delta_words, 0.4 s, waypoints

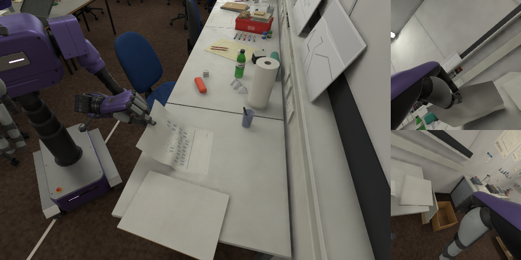R -618 542 525, 0 100 0, 53 0 -85, 168, tips 26 -18 216, 37 182 218, 7 183 219, -22 184 213, -49 181 180. L -224 772 770, 78 62 -8, -61 79 8, 0, tips 25 -68 219, 29 -92 220, 11 -79 109, -17 -75 98, -39 -73 89. Camera 977, 0 73 68, 100 0 0

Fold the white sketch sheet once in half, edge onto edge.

R right 0 L right 11 up 69 near 13 tipleft 5 open 1t502489496i502511496m500500500r499500500l501500500
